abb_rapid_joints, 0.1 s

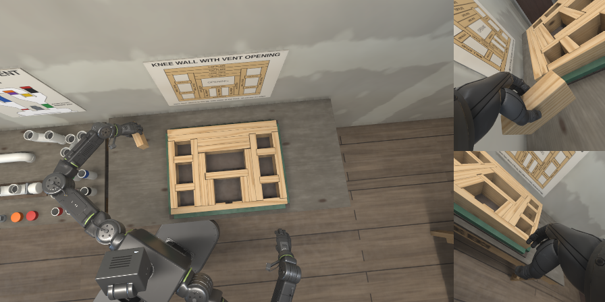R joints 108 107 -103 118 99 -61 -20, 384 -424 250, 0 0 -100, 88 48 0, 48, tips 13 9 104, 18 69 106, 4 70 105, -11 70 102, -23 72 92. L joints 77 88 -87 89 116 -50 -47, 474 467 190, 2 0 -100, -80 60 -2, 32, tips 13 -17 104, 18 -61 105, 3 -61 105, -10 -61 103, -23 -60 92. Torso joints 735. Base. Camera 420 -136 1460, 17 11 -98, 51 -86 0
T_ROB_R: MoveAbsJ [108.0,106.7,-103.3,117.7,99.4,-60.7,-20.0], vmax, fine, tool0;
T_ROB_R: g_MoveTo 48.4;
T_ROB_R: Set_thumb [13.0,8.5,104.2];
T_ROB_R: Set_index [17.9,69.4,105.6];
T_ROB_R: Set_middle [3.7,69.5,105.3];
T_ROB_R: Set_ring [-10.8,69.9,102.2];
T_ROB_R: Set_little [-22.7,72.1,91.9];
T_ROB_L: MoveAbsJ [76.7,87.6,-86.6,89.4,116.4,-50.4,-47.2], vmax, fine, tool0;
T_ROB_L: g_MoveTo 31.8;
T_ROB_L: Set_thumb [12.9,-17.0,104.3];
T_ROB_L: Set_index [17.5,-61.5,105.4];
T_ROB_L: Set_middle [3.3,-61.3,105.1];
T_ROB_L: Set_ring [-10.2,-60.8,102.5];
T_ROB_L: Set_little [-23.0,-59.8,91.5];
Set_torso [735.5];
Set_base [0.0,0.0,0.0];

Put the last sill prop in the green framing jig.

T_ROB_R: MoveAbsJ [108.0,106.7,-103.3,117.7,99.5,-60.6,-20.1], vmax, fine, tool0;
T_ROB_R: g_MoveTo 48.2;
T_ROB_R: Set_thumb [12.9,8.7,104.1];
T_ROB_R: Set_index [17.9,70.1,105.6];
T_ROB_R: Set_middle [3.7,69.4,105.3];
T_ROB_L: MoveAbsJ [75.7,87.4,-86.1,101.5,109.0,-45.2,-36.0], vmax, fine, tool0;
T_ROB_L: g_MoveTo 17.2;
T_ROB_L: Set_thumb [12.5,-53.2,89.3];
T_ROB_L: Set_index [17.2,-40.4,99.1];
T_ROB_L: Set_middle [3.4,-50.1,101.5];
T_ROB_L: Set_ring [-9.7,-55.4,101.4];
T_ROB_L: Set_little [-22.7,-57.5,91.6];
